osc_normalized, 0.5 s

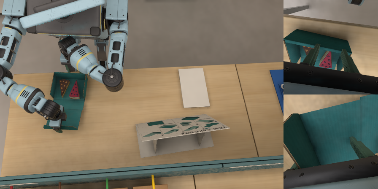R 562 -42 799, 2 0 -100, -100 1 -2, 96. L 262 -2 830, 21 0 -98, 1 100 0, 56. Base. Camera 904 338 2090, -37 4 -93, -2 100 5

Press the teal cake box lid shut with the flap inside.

[0.000, 0.000, -0.003, 0.000, 0.000, 0.000, -0.75, -0.002, -0.001, -0.054, 0.000, -0.004, 0.000, -0.01, 0.000, 0.000, 0.000]
